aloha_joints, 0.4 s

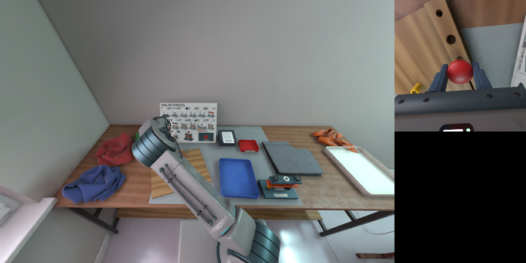R joints -58 57 -41 79 40 59 100, 563 347 889, 0 0 -100, 100 -1 0, 42. Torso joints 535. Base. Head 0 42. Camera 7 151 1553, 74 0 -67, 0 -100 0
[-1.016, 0.993, -0.714, 1.380, 0.698, 1.028, 1.746, 0.39, 0.535, 0.000, 0.000, 0.000, 0.002, 0.734]

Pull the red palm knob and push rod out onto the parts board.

[-1.016, 0.994, -0.714, 1.379, 0.698, 1.028, 1.747, 0.49, 0.535, 0.000, 0.000, 0.000, 0.003, 0.734]
